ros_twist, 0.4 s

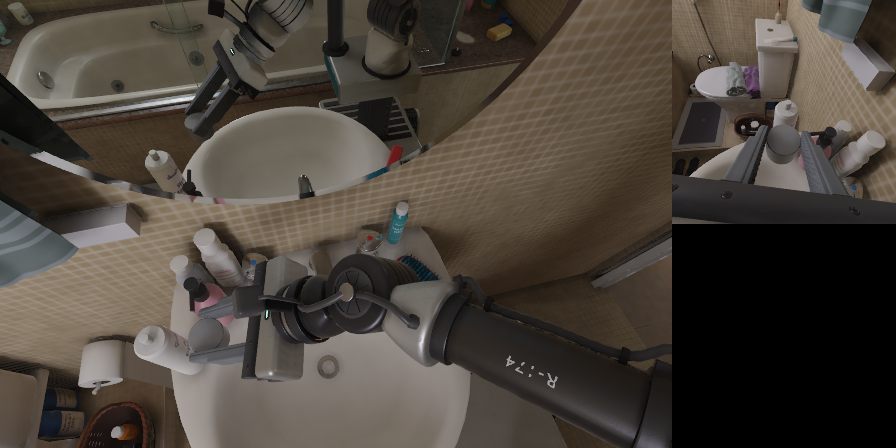R 386 534 243, 18 76 -63, 97 -23 0, 47. Camera 242 389 722, 49 -12 -86, -23 -97 1

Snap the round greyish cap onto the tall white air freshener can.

twist: {linear: {x: 0.023, y: 0.088, z: 0.018}, angular: {x: 0.00, y: 0.00, z: 0.00}}
gripper: {position: 0.037}
